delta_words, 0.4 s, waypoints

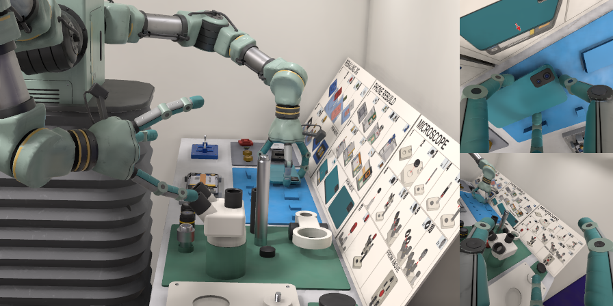R -72 284 1140, 80 7 59, 59 -3 -80, 142, tips 0 -82 147, 71 41 147, -71 41 147. L 152 531 1841, 0 100 0, 4 0 -100, 83, tips 0 49 146, 43 -24 146, -44 -24 147. Base. Camera 1313, 1 25 97, 100 -3 0

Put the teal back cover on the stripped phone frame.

R right 0 tipaway 0 L up 20 close 15t500494499i489504499m512504499 B500500500
